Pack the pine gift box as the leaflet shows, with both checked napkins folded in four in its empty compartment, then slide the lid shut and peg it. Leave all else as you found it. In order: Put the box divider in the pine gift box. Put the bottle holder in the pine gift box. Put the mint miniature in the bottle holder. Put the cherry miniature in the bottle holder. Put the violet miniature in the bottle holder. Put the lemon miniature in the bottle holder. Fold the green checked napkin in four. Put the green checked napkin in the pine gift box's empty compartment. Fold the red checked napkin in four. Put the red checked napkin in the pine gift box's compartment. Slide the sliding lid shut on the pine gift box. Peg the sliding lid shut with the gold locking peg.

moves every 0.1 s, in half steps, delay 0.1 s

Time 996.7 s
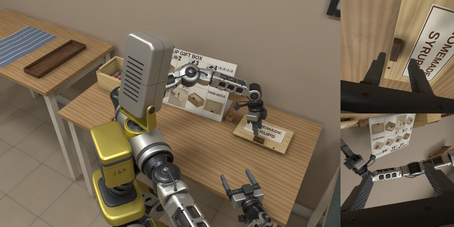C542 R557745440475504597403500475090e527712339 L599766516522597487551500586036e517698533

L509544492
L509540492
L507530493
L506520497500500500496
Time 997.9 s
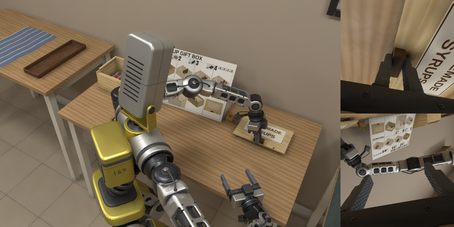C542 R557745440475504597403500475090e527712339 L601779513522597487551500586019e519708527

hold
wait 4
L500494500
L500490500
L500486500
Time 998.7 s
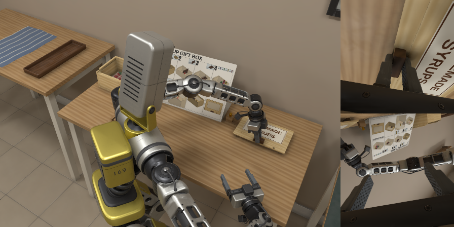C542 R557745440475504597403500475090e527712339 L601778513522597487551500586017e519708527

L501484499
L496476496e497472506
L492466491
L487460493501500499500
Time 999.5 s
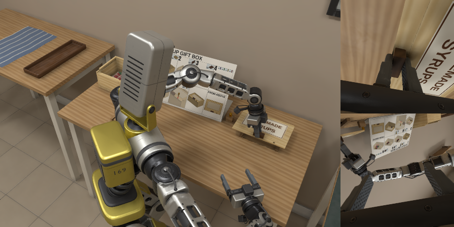C542 R557745440475504597403500475090e528711339 L599766511523597487551500586017e517697531

hold
L500500500
hold
L494498497500502500500
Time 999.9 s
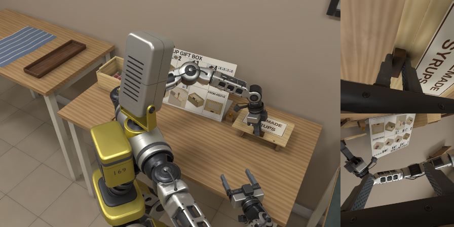C542 R558745440475504597403500475090e528711339 L598764510522597487551500586017e517695532

L472492482500510500500e487470515
L444486468501518499500
L430480462501522499500
L429480463500524500500
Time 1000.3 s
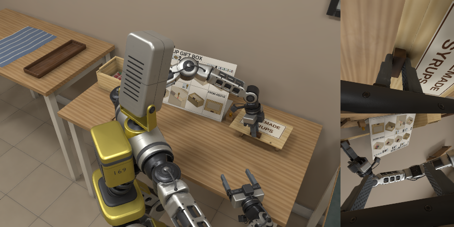C542 R558745440475503597403500475090e528711339 L592762507522597486557499582017e514689535

L429480469499526501500e468458525
L427480473501526501500
L424478479501524501500
L424478481500524500500
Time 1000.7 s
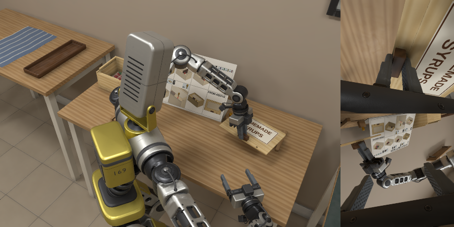C542 R558745440475504597403500475090e527712339 L576758500519597482571499570017e506679542

L423480486499524501500
L422482491500524500500
L424480498500524500500
L424480504501522501500e456476529
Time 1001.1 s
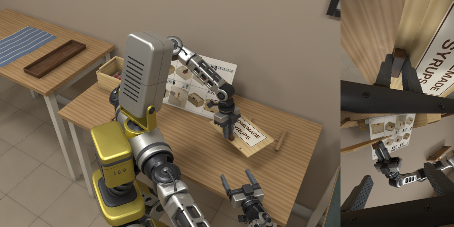C542 R558745440475503597403500475090e527712339 L559754496515597479583499556017e498673549

L433482506501518501500
L445486506500514500500
L455490508500512500500
L464492506500510500500
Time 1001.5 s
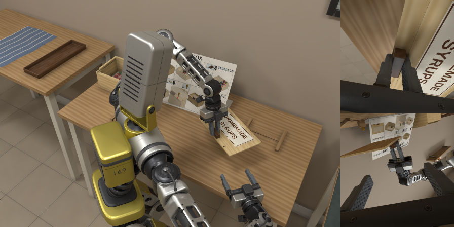C542 R557745440475503597403500475090e527711339 L544750497512597477590499544017e488669555

L482494504
L494498503
hold
hold
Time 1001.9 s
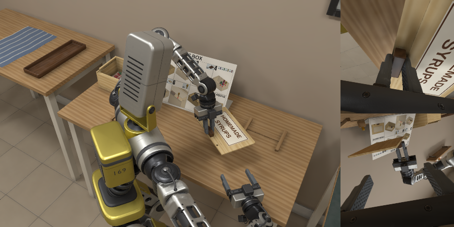C542 R557745440475504597403500475090e527711339 L539749498511597477592499540017e485669557

L500498500500500500500 B500500505
B500500519
B500500537
R500500503 L500500503 B500500551
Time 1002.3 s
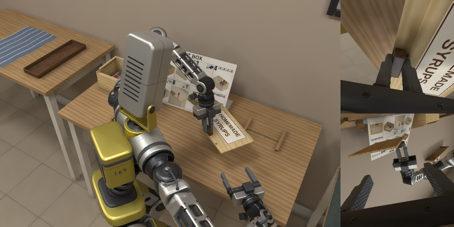C542 R558745443471503596404500471090e530711340 L537749501511597477590500543017e482669558

B500500557
B500500555
B500500545
B500500528
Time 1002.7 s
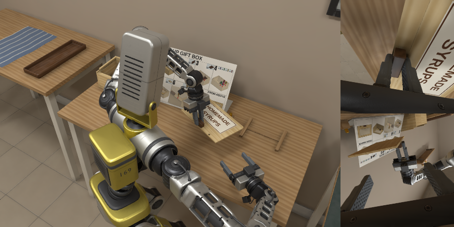C542 R558745460456504590410500456090e547711353 L528749514515597479582500558017e465669560

hold
R500500497 L503498497
hold
L500500500
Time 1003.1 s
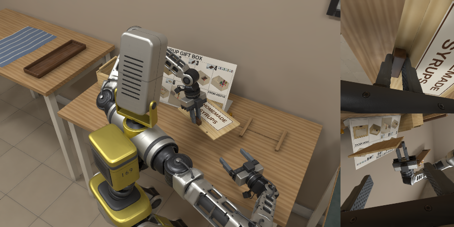C542 R557745463453504588412500453090e552711358 L526749515516597480580500560017e459669560

hold
hold
hold
L473496518500498500500
L447492537500496500500
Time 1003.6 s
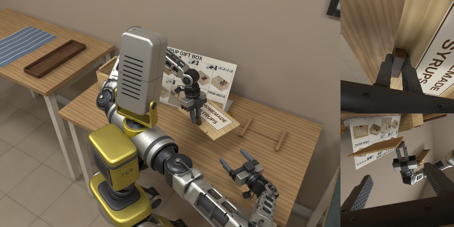C542 R557745463453504588412500453090e551711358 L526749515516597480580500560017e460669560

L434490544
L434494544500496500500
L434494541500494500500e413512517
L431492541
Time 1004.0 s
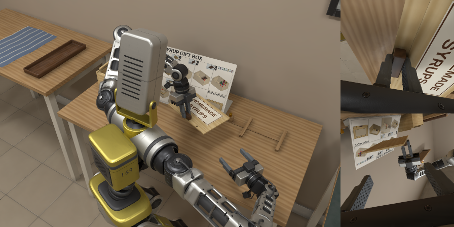C542 R557745463453503588412500453090e552711358 L513748524517596480578500562017e443671566

L433492540501496501500
L433494540501496501500e411552516
L433496540500496500500e408576516
L431498541500496500500e408586508
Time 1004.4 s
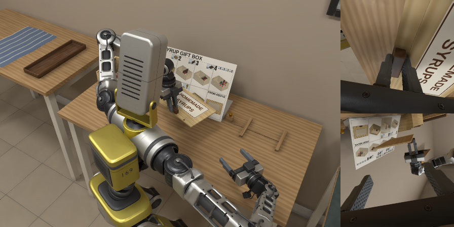C542 R557745463453503588412500453090e551711358 L498746532517597480576500565017e423678569

L431496541503496500500
L431494541503494500500
L433496540500494500500
L433500540499494501500
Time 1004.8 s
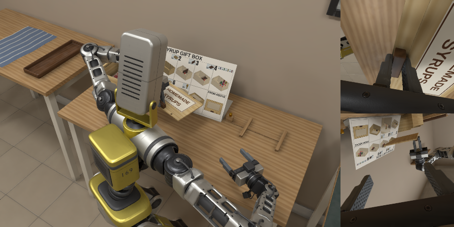C542 R557745463453504588412500453090e552711358 L483745541518596481573499568017e403696568

L433502540501492501500
L431500538501490501500
L431500538501490501500
L431500538501490501500
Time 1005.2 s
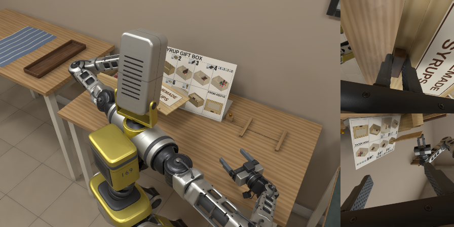C542 R557745463453504588412500453090e551711358 L469746549520596482569500572017e389714561

L430500537501490501500e460550450
L427500537500490500500e460532447
L427498537501490501500e462518448
L427496537501490501500e464508451
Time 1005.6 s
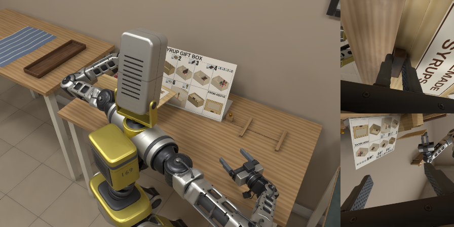C542 R557745463453504588412500453090e552711358 L453746557521596483563500577017e380726549

L426498535501492501500e464500448
L424500531500492500500e466496447
L423500527500492500500e467488446
L423502521501494501500e469482444
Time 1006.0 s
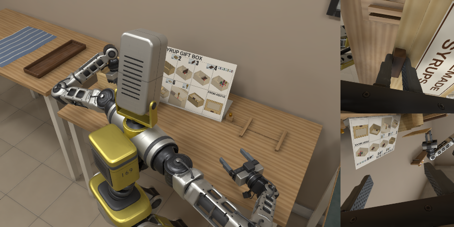C542 R557745463453504588412500453090e551712357 L437746564522596485558500581017e372727538

L423502518501494501500e470476446
L425502514500494500500e473470446
L426504513500494500500e476466446
L426508513501494501500e480462447
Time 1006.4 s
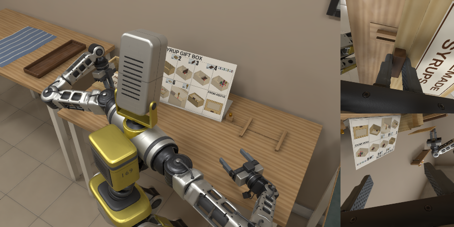C542 R557745463453504588412500453090e551712357 L421747568522596485554500584017e366723526

L432512513501494501500e484458454
L442512511e487456460
L456516509e492460472
L467520506e495470480
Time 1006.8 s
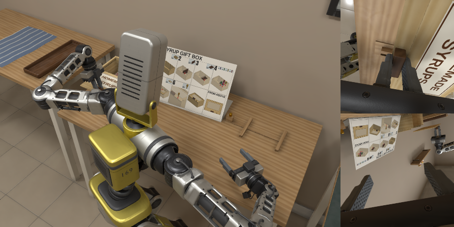C542 R557745463453504588412500453090e552712358 L406749571522596486551500586017e362714516

L474520505
L482514504
L490506501
hold
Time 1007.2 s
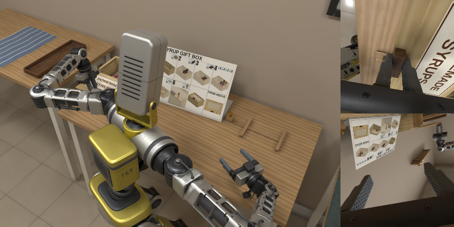C542 R557745463453504588412500453090e551712357 L400753572522597486551500586017e361710513

L500500500
hold
L501500501
L501502504
L501506507501500499500
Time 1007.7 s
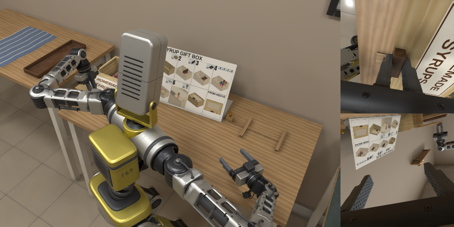C542 R557745463453504588412500453090e551712357 L400753572522597487551500586017e361710512

L501508507
L501506504
L503506506
L503506506
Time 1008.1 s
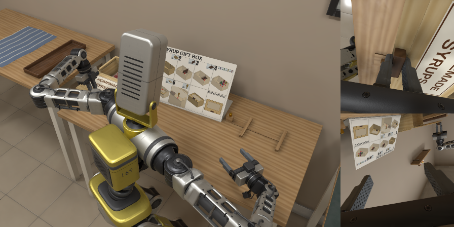C542 R557745463453504588412500453090e551712357 L400755573523597487551500586017e362710513

L501504504501500499500
hold
hold
L501498504
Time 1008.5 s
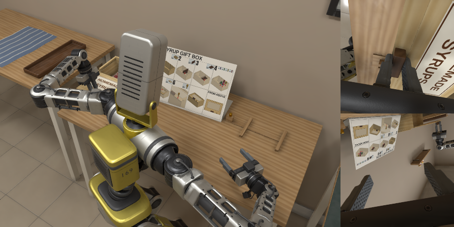C542 R557745463453504588412500453090e551712357 L400756574523596487551499586017e362711514

L504498507
L505498509
L505500509
L507500510
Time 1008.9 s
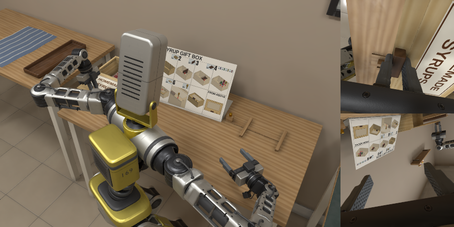C542 R557745463453504588412500453090e551712357 L401756575523596487551499586017e362710515

L507500510
L507500510
L507500510
L507500510
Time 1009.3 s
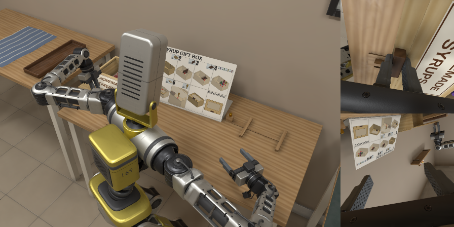C542 R557745463453504588412500453090e551712357 L402756577523596487551499586017e362710518

L505500509
L503500506
hold
hold
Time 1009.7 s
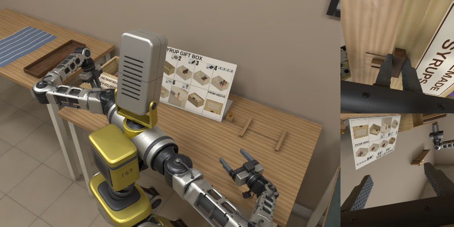C542 R557745463453504588412500453090e551712357 L403756579523596487551499586017e363710520

L503498503
L503498506
L504500507
L504500507
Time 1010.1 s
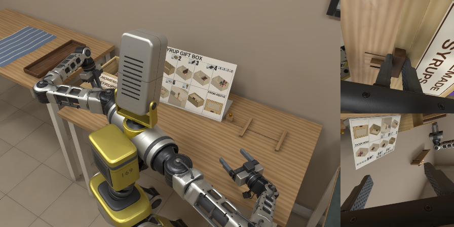C542 R557745463453504588412500453090e551712357 L404756580523596487551499586017e363710521

L504500507
L503500506
L504500504
L504498507
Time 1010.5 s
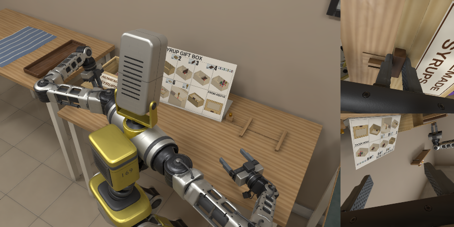C542 R557745463453504588412500453090e551712357 L404756581523597487551499586017e363710522

L505498509
L507500510
L510500513
L508500514
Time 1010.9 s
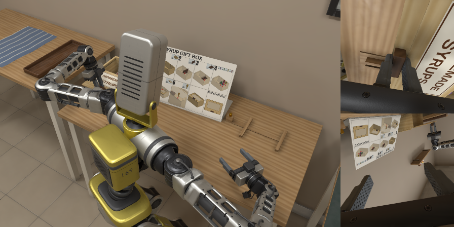C542 R557745463453504588412500453090e551712357 L406756583523597487551499586017e364710524

L508500514
L508500514
L508500514
L508500511
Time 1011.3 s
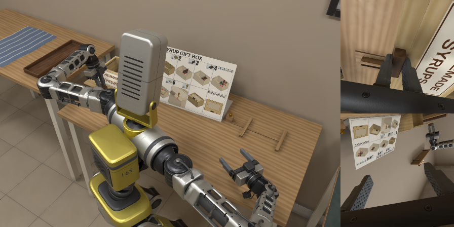C542 R557745463453504588412500453090e551712357 L408756587523597488551499586017e365709527

L506500506
L503500503
hold
hold
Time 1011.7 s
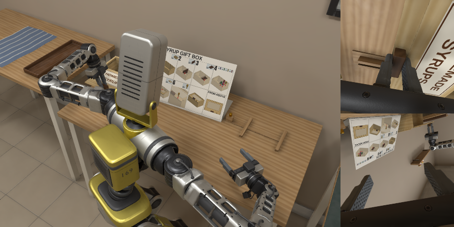C542 R557745463453504588412500453090e551712357 L409756588523597488551499586017e366709529

L505500509
L511500517
L514500520
L514500520
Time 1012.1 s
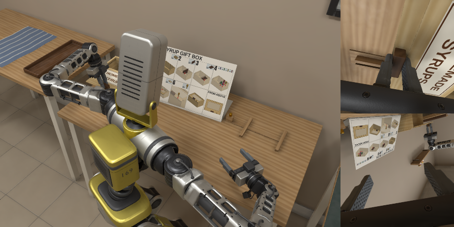C542 R557745463453504588412500453090e551712357 L410756590523597488551499586017e367709531

L514500520
L514502520
L514502520
L514502520
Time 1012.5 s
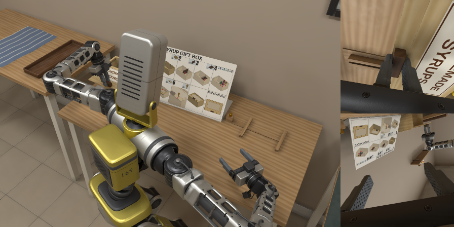C542 R557745463453504588412500453090e551712357 L413756595523597488551499586017e369709536

L514502520
L512502521
L512502521
L512502521
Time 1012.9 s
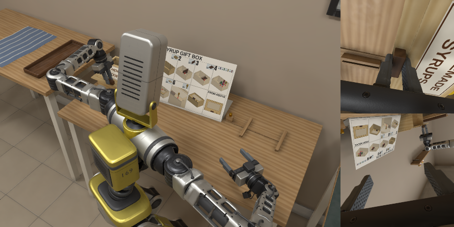C542 R557745463453504588412500453090e551712357 L415756599523597488551499586017e371708540

L512502521
L514502520
L514502520
L512502521
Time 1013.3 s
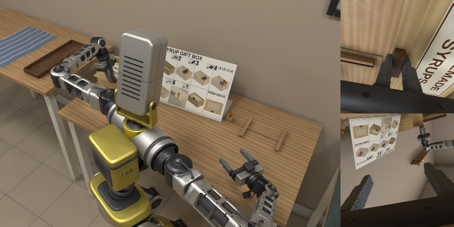C542 R557745463453504588412500453090e551712357 L418756604523597487551499586017e374708545

L511502517500500500500
L507502513
L507502510500500500500
L505502511
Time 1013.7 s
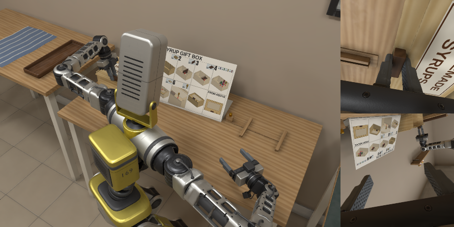C542 R557745463453504588412500453090e551712357 L420756607523597487551500586017e377708549

L505502511
L505502509
L503502506
hold
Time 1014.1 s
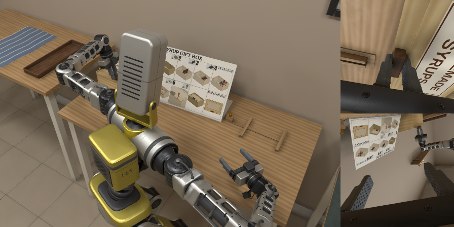C542 R557745463453504588412500453090e551712357 L421756609522597487551500586017e379708551

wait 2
L500502503
L501502504
L503502506
L503502506
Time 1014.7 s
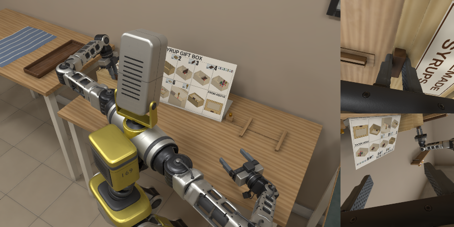C542 R557745463453504588412500453090e551712357 L421756609522597487551500586017e379708551

L504500504
L503500503
hold
L501500501
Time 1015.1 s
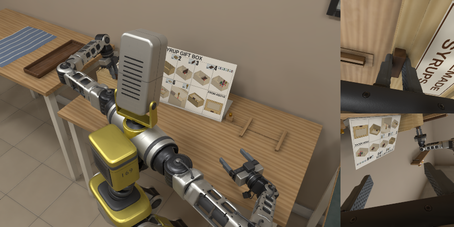C542 R557745463453504588412500453090e551712357 L422756610522597487551500586017e380708552

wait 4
L500502503500500500517
hold
hold
L499500499
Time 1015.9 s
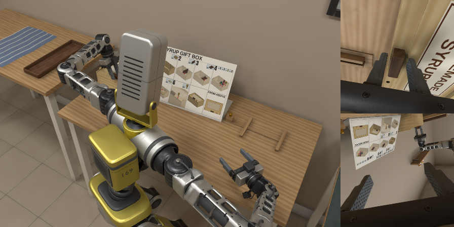C542 R557745463453504588412500453090e551712357 L422756611522597487551500586034e380708552

L499492499
L496482501
L494474503
L496472501
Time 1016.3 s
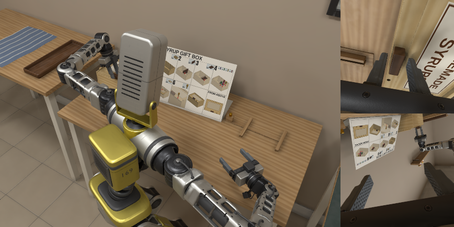C542 R557745463453504588412500453090e551712357 L421754611522597487551500586034e380708552

L496472501
L494474503
L497480503
hold
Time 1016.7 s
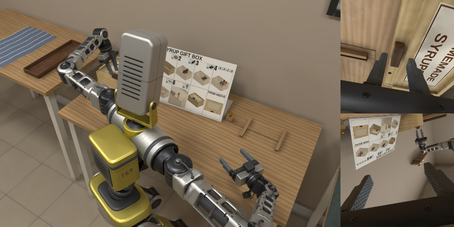C542 R557745463453504588412500453090e551712357 L420748611522597487551500586034e380708553

L500498500
hold
hold
L532492481504514502500
L557484464507526502500e497506500
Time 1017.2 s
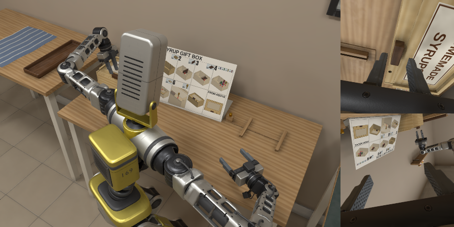C542 R557745463453504588412500453090e551712357 L421747611522597487552500585034e381708553

L543486473506520500500
hold
hold
L500500500
